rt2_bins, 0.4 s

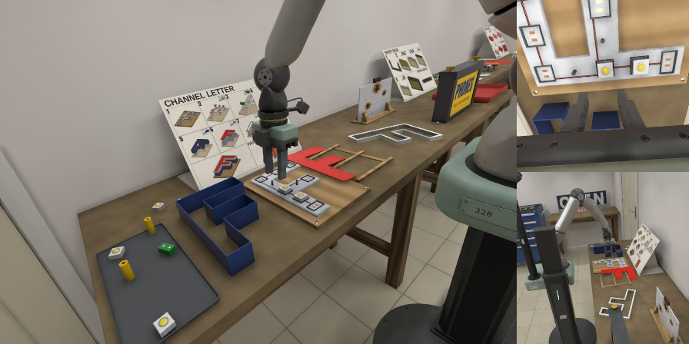R 254 -401 866, 7 -1 -100, 1 100 -1, 38. Camera 608 34 1148, -51 -73 -44, -78 62 -12

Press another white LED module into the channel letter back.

0 190 111 135 126 122 105 167
